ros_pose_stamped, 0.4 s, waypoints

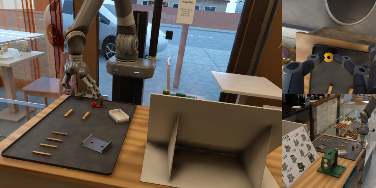R 399 -176 37, 0 0 -100, -12 99 0, 20, tips 0 -24 175, 30 104 172, 0 20 177, -30 104 172. Base. Camera 1291 245 464, -91 -10 -39, -14 99 9
pose: {position: {x: 0.3993, y: -0.1757, z: 0.0366}, orientation: {x: -0.062, y: 0.998, z: -0.002, w: 0.001}}
gripper: {position: 0.0200}
thumb: {thumb_x: 0.0000, thumb_y: -0.0236, thumb_z: 0.1749}
index: {index_x: 0.0303, index_y: 0.1039, index_z: 0.1720}
middle: {middle_x: 0.0000, middle_y: 0.0197, middle_z: 0.1768}
ring: {ring_x: -0.0303, ring_y: 0.1038, ring_z: 0.1721}
base: {forward: 0.0000, left: 0.0000, turn_left: 0.000}

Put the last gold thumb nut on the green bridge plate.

pose: {position: {x: 0.4135, y: -0.1156, z: 0.0922}, orientation: {x: -0.132, y: 0.991, z: -0.003, w: 0.001}}
gripper: {position: 0.0047}
thumb: {thumb_x: 0.0000, thumb_y: -0.0116, thumb_z: 0.1709}
index: {index_x: 0.0303, index_y: 0.0958, index_z: 0.1756}
middle: {middle_x: 0.0000, middle_y: 0.0012, middle_z: 0.1693}
ring: {ring_x: -0.0303, ring_y: 0.0984, ring_z: 0.1752}
base: {forward: 0.0002, left: 0.0000, turn_left: -0.001}
